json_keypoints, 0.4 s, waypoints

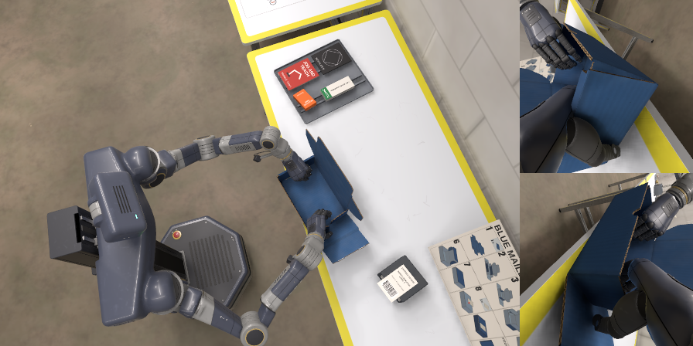R 634 -98 842, 60 0 -80, -8 99 -6, 44, tips 14 20 124, 21 78 125, 3 79 124, -13 79 122, -28 80 109. L 618 136 822, 49 8 -87, -7 100 5, 8, tips 11 -15 125, 20 -38 108, 5 -38 102, -9 -34 106, -18 -33 91. Base. Camera 468 -375 2353, -1 34 -94, 96 -25 -10
{"right": {"points": [560.9, -98.4, 937.4, 636.2, -130.0, 843.8, 630.9, -66.7, 839.8], "thumb": [13.5, 19.7, 124.5], "index": [21.1, 78.2, 125.0], "middle": [3.3, 78.6, 124.0], "ring": [-12.6, 78.5, 122.1], "little": [-27.9, 80.1, 108.9]}, "left": {"points": [558.3, 126.5, 926.0, 616.6, 149.7, 822.8, 618.7, 122.0, 821.4], "thumb": [11.3, -15.3, 125.3], "index": [20.2, -38.0, 108.3], "middle": [5.1, -38.4, 102.3], "ring": [-9.4, -34.0, 105.6], "little": [-17.8, -33.2, 90.7]}, "base": [0.0, 0.0, 0.000]}

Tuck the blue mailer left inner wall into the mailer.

{"right": {"points": [554.1, -93.1, 958.6, 611.4, -123.5, 853.2, 607.6, -63.3, 851.1], "thumb": [14.8, 22.1, 124.5], "index": [21.1, 78.0, 124.8], "middle": [3.8, 77.8, 124.8], "ring": [-12.6, 78.3, 122.0], "little": [-27.8, 79.9, 108.9]}, "left": {"points": [558.4, 126.3, 920.8, 617.2, 146.6, 817.7, 618.7, 126.7, 816.6], "thumb": [10.8, -29.0, 124.1], "index": [20.2, -32.2, 102.7], "middle": [5.0, -33.9, 97.0], "ring": [-8.9, -31.7, 103.4], "little": [-17.1, -31.1, 88.4]}}
